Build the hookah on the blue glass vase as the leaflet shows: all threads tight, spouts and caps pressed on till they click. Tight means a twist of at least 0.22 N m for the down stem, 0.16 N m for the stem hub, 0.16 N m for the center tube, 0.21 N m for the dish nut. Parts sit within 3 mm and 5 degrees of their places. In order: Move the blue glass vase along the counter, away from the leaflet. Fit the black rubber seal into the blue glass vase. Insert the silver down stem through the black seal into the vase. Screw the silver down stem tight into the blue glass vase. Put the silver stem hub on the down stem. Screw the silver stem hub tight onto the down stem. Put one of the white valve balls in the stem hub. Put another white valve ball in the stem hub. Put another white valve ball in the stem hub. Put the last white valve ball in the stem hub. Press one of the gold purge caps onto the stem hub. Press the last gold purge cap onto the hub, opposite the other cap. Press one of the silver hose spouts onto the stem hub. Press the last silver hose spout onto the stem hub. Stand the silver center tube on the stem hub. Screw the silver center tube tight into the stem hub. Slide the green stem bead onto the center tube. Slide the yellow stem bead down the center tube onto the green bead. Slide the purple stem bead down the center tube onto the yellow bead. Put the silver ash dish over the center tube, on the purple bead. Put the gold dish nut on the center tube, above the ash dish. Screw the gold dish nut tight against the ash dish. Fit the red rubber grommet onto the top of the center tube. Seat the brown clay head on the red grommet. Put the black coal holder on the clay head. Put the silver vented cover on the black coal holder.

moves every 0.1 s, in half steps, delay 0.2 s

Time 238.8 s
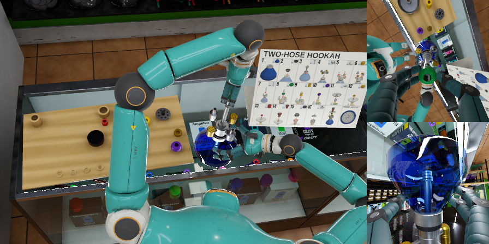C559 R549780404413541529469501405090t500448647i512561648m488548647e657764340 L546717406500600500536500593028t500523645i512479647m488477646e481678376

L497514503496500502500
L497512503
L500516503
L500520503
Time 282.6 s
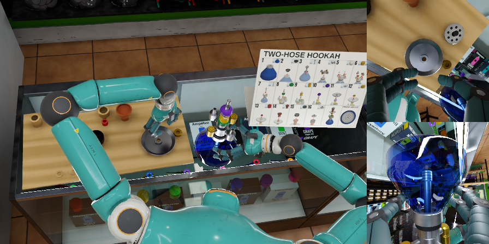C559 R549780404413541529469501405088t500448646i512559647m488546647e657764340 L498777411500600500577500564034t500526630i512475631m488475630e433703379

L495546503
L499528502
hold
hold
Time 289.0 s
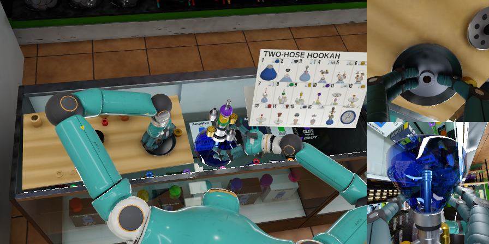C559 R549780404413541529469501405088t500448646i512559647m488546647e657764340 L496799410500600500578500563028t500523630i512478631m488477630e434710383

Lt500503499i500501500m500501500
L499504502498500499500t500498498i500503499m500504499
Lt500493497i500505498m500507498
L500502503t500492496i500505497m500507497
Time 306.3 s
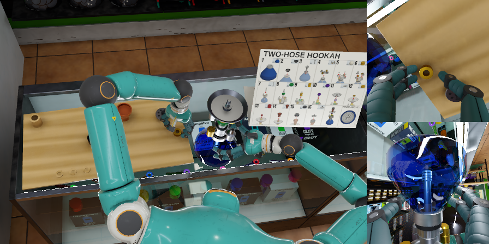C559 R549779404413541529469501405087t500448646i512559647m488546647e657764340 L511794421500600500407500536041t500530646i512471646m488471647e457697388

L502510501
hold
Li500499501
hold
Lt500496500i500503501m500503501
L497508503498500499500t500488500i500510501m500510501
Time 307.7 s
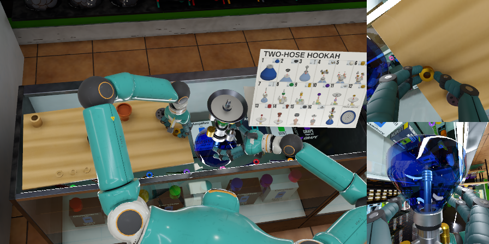C559 R549779404413541529469501405087t500448646i512559647m488546647e657764340 L511796421502600500407502536020t500519643i512482645m488482645e456698388

hold
L502498501
L502492501
L502482501
L500478500
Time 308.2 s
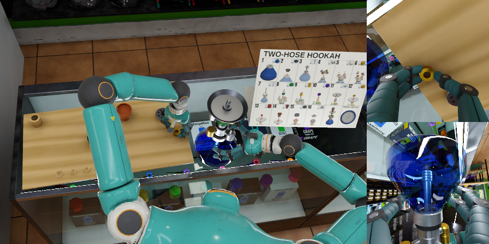C559 R549780404413541529469501405087t500448646i512559647m488546647e657764340 L511796421502600499407502536020t500519644i512482646m488482646e456698388

L500484500
hold
hold
hold
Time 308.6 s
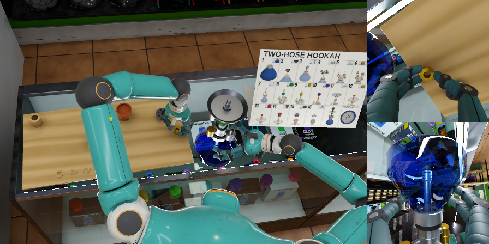C559 R549779404413541529469501405087t500448646i512559647m488546647e657764340 L511792420503600499407503536020t500519644i512482646m488482646e455697387

L499472502
L499440502
L499414502e490466471
L499404502
L500396503
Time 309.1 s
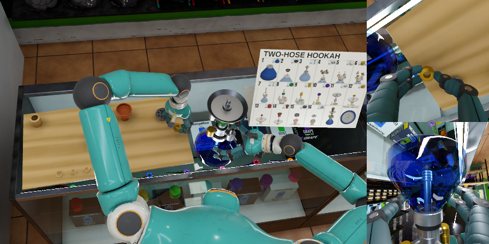C559 R549779404413541529469501405087t500448646i512559647m488546647e657764340 L511785421503600499407503536020t500519644i512482646m488482646e453695385

L500396500
L500394500
L500394503
L500396503
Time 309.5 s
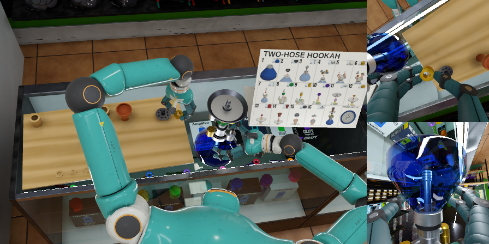C559 R549779404413541529469501405087t500448646i512559647m488546647e657764340 L511763421503600499407503536020t500519644i512482646m488482646e451687378

L502396501e518468478
L503396500e524470481
L510398498499498502500
L531412487499496502500
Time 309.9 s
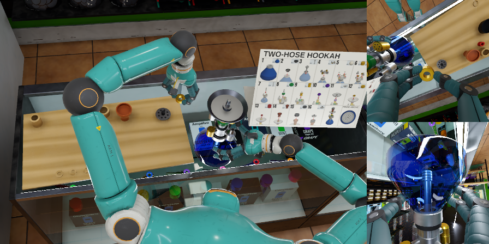C559 R549779404413541529469501405087t500448646i512559647m488546647e657764340 L511740421503600499407503536020t500519644i512482646m488482646e452681373

L559432476499494502500
L582460467500488503500
L594480461502484501500
L598488460502482501500
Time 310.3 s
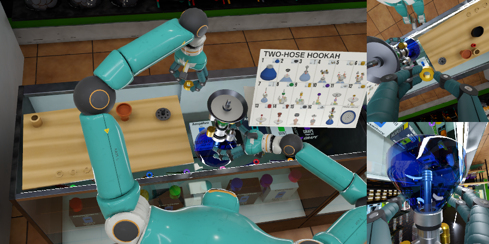C559 R549779404413541529469501405087t500448646i512559647m488546647e657764340 L518720417502600499406502533020t500519644i512482646m488482646e461676371

L594490461502484501500
L575498469499490502500e564488486
L551506480500494500500e541492488
L525506492
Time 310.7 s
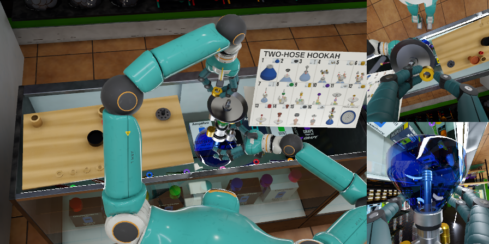C559 R549779404413541529469501405087t500448646i512559647m488546647e657764340 L538716408500600500402500522020t500519644i512482646m488482646e477672369

Li500510497
L500500503498500499500
hold
hold
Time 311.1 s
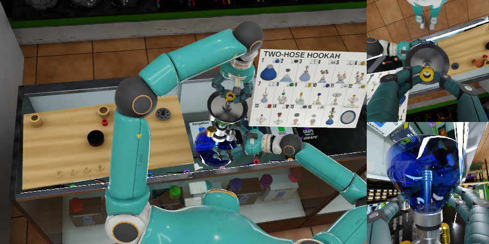C559 R549779404413541529469501405087t500448646i512559647m488546647e658764340 L545717405500600500402500519020t500519644i512482646m488482646e483671367

hold
hold
hold
L499500504
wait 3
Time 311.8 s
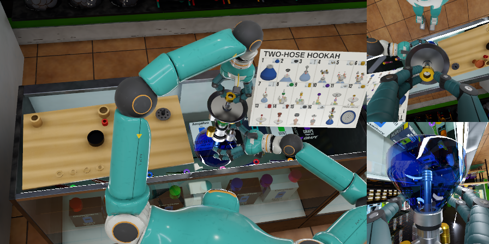C559 R549779404413541529469501405087t500448646i512559647m488546647e658764340 L545717405500600500402500519020t500519644i512482646m488482646e483671367

L500510503501500496500
L500518503504500493500
L500518503502500494500
L500514503
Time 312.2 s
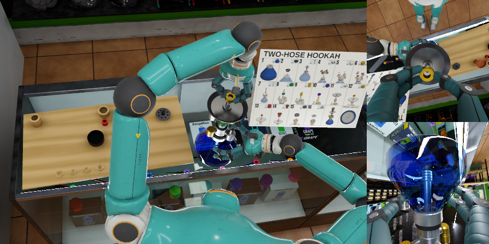C559 R549779404413541529469501405087t500448646i512559647m488546647e658764340 L546718406502600501402502519020t500519644i512482646m488482646e482671367

L500518503
L499522502
L499526502
L500524503
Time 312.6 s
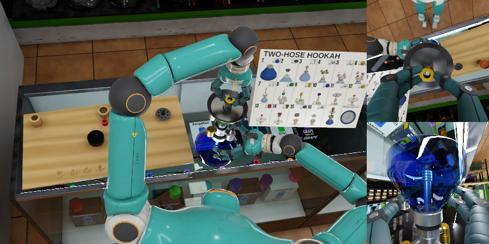C559 R549779404413541529469501405087t500448646i512559647m488546647e658764340 L546722406504600501402504519020t500519644i512482646m488482646e479671368

L500516503
hold
hold
L500502503499500504500t500488496i500509496m500509497
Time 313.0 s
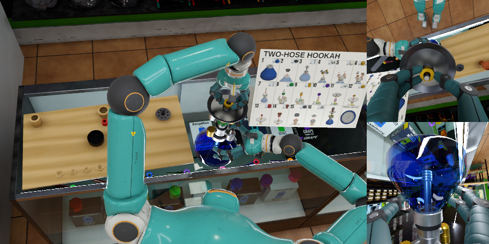C559 R549779404413541529469501405087t500448646i512559647m488546647e658764340 L546726406504600501402504519020t500519644i512482646m488482646e479672368

L500502503498508509500
L502502504499544507500
L500502503499584504500
L500502503499602502500
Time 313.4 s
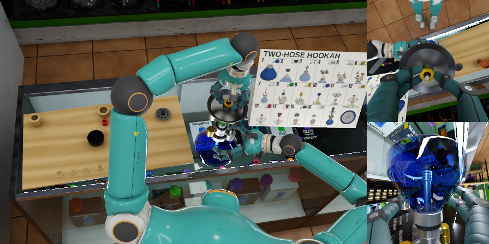C559 R549779404413541529469501405087t500448646i512559647m488546647e658764340 L546726406500600501403500525020t500519644i512482645m488482646e480672369

L500502503499606502500
L500502503499606502500
L502502504500606500500e496518520
L502502504500606500500
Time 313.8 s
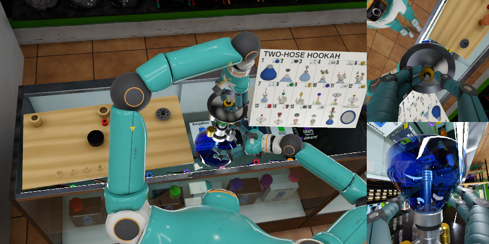C559 R549779404413541529469501405087t500448646i512559647m488546647e658764340 L546726406500600500447500585020t500519644i512483645m488482645e479677374

L500502503500606500500
L500502503499606502500
L500502503500606503500
L502504501502606501500e502518517
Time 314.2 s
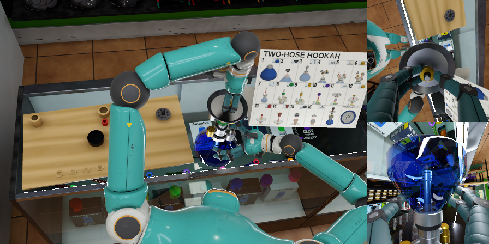C559 R549779404413541529469501405087t500448646i512559647m488546647e657764340 L546726406500600500523500597020t500519644i512482645m488482645e478681379

L502504501500606500500
L502502501499606502500
L500502503499606502500
L502504501500608500500e500518516
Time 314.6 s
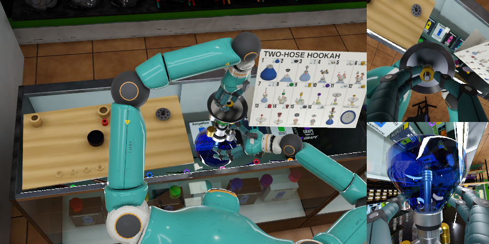C559 R549779404413541529469501405087t500448646i512559647m488546647e657764340 L546726406500600500586500552020t500519644i512482645m488482645e478686383

L502504501500608500500
L502502501500606500500e501514511
L500502503500606500500e499504502
L500502503500606500500e498500499
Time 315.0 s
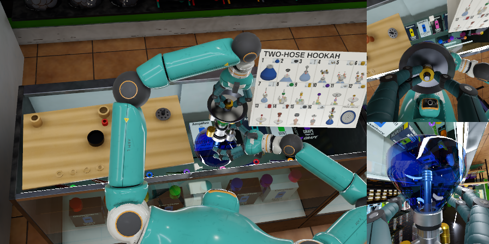C559 R549779404413541529469501405087t500448646i512559647m488546647e657764340 L546726405500600500597500474020t500519644i512482645m488482645e478690387

L502502501500606500500e498498499
L500504503499606502500
L500502503500606500500e499502502
L500502503500608500500e498498499
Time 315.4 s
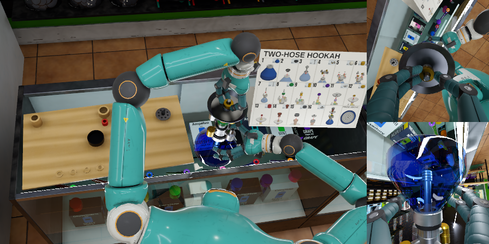C559 R549779404413541529469501405087t500448646i512559647m488546647e657764340 L546726405500600500549500413020t500519644i512482645m488481646e478691387

L500502500500608500500e498494496
L500504503500606500500
L500502503500606500500t500491496i500506498m500507498e501512508
L500504503499608502500t500497499i500502500m500502500
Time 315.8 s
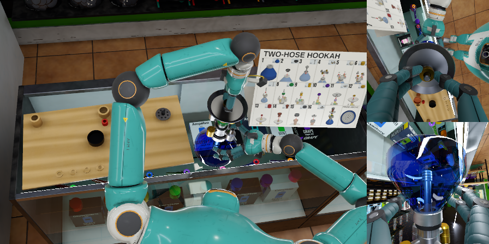C559 R549779404413541529469501405087t500448646i512559647m488546647e657764340 L546726405500600500472500404020t500519644i512482645m488481646e478691387

L502504501499600502500t500501500i500499500m500499500
L502502501500562500500t500502500i500498500m500498500
L499502502500522500500t500502500i500497500m500497500
hold
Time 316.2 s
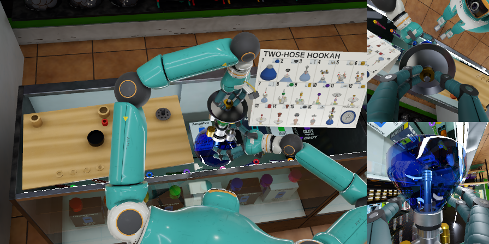C559 R549779404413541529469501405087t500448646i512559647m488546647e657764340 L546726405500600500415500448022t500521645i512482645m488480646e478695390

L500500503500492500500t500501500
L500500503500456500500
L502502501500418500500e496480486
L500502503500400500500t500501500i500499500m500499500
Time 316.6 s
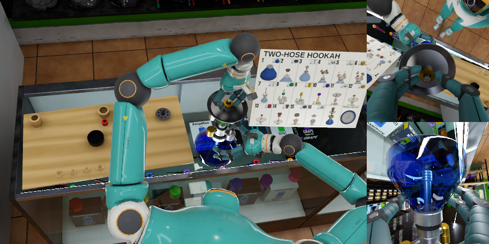C559 R549779404413541529469501405087t500448646i512559647m488546647e657764340 L546726405500600500416500446027t500523645i512479645m488478646e478695390

L502500501500396500500t500502501i500498501
L502502501498396499500t500502501i500497501m500498501e497480485
L502502501501396498500t500502501i500497501
L500500503501396498500
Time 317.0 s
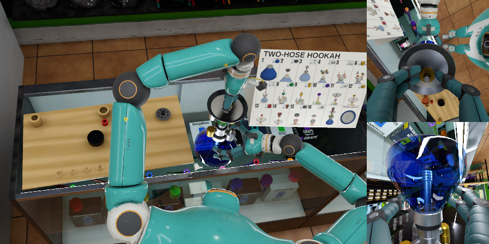C559 R549779404413541529469501405087t500448646i512559647m488546647e657764340 L546727405500600500475500403029t500524645i512478646m488477646e478691387

L502502504498396499500t500501500m500499500
L502502504498396499500e501478483
L502502504500396500500
L499500504500396500500
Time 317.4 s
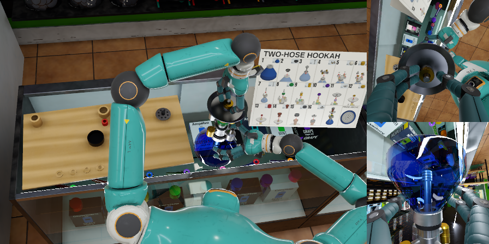C559 R549779404413541529469501405087t500448646i512559647m488546647e657764340 L546727405500600500550500413032t500525646i512476646m488476647e478687384

L499500504501396498500e501478480
L499502504501394498500
L500502503500396500500
L500502503500396500500e506478477
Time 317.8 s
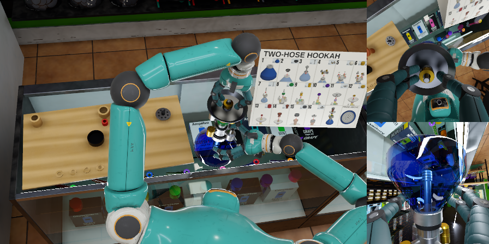C559 R549779404413541529469501405087t500448646i512559647m488546647e657764340 L546727406500600501597500474033t500526645i512476646m488475647e478682380

L499502504500396500500
L497502503501396498500
L499502504501396498500e506480477
L497500503498396499500
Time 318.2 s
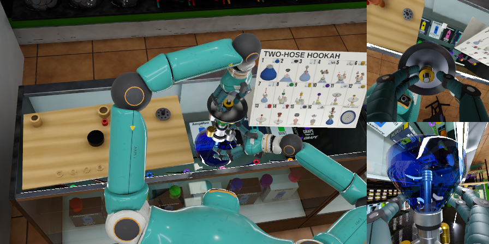C559 R549779404413541529469501405087t500448646i512559647m488546647e657764340 L546727406499600500587500550033t500526645i512476646m488475647e479678375

L499500502498396499500
L497502503500396500500e513478472
L497502503501396498500e511484481
L499500502501396498500
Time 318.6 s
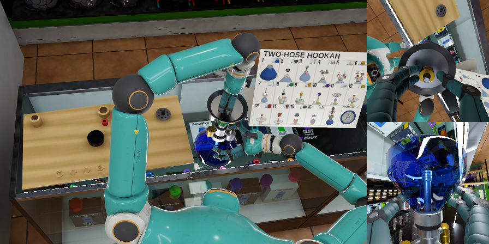C559 R549779404413541529469501405087t500448646i512559647m488546647e657764340 L546727406500600500526500597033t500526645i512476646m488475647e481674371

L497504503498396499500e503498497
L500500500498396499500e497502503
L499502502500396500500e500502503
L499498502501396498500e498498499
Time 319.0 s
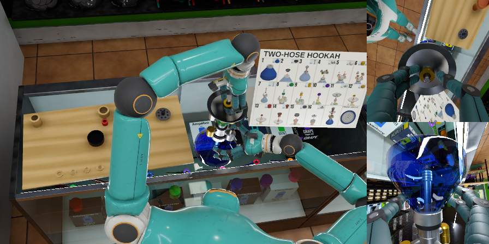C559 R549779404413541529469501405087t500448646i512559647m488546647e657764340 L546728406500600500451500587033t500526645i512476646m488475647e482671367

L499504502500396500500t500496500i500503500m500504500e496504505
L500500500501394498500t500495500i500504500m500505500
L500504500498402499500t500495500i500504500m500505500
L500500500498440499500t500495500i500504500m500505500
